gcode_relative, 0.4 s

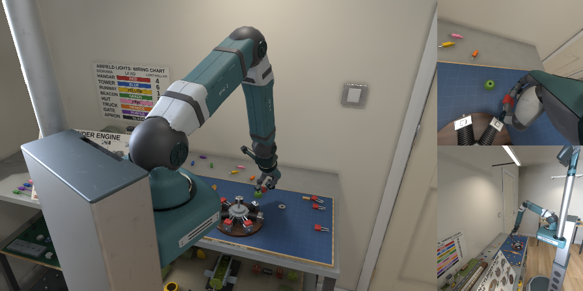R 563 73 84, -23 21 -95, 93 -23 -27, 8, tips 18 30 107, 18 61 108, 7 45 63. Base. Camera -278 -458 794, 66 59 -47, 66 -75 -1

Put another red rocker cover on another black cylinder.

G91 G1 X-14.3 Y18.0 Z1.3 A2.3 B14.9 C-28.5 S0.0
